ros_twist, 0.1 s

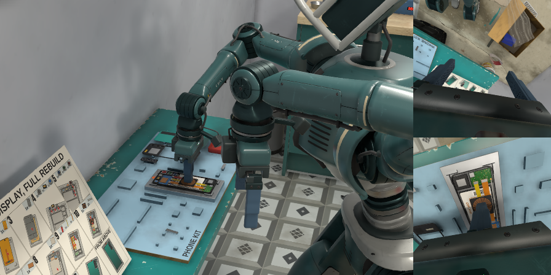R 369 -286 824, 0 0 -100, 34 94 0, 0. L 306 282 1098, 0 0 -100, 0 100 0, 110. Base. Camera 456 1147 1625, -8 -90 -43, -100 7 4

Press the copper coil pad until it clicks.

right_twist: {linear: {x: -0.001, y: -0.001, z: -0.019}, angular: {x: 0.00, y: 0.00, z: 0.00}}
right_gripper: {position: 0.000}
left_twist: {linear: {x: 0.000, y: 0.000, z: 0.000}, angular: {x: 0.00, y: 0.00, z: 0.00}}
left_gripper: {position: 0.110}
cmd_vel: {linear: {x: 0.000, y: 0.000}, angular: {z: 0.00}}
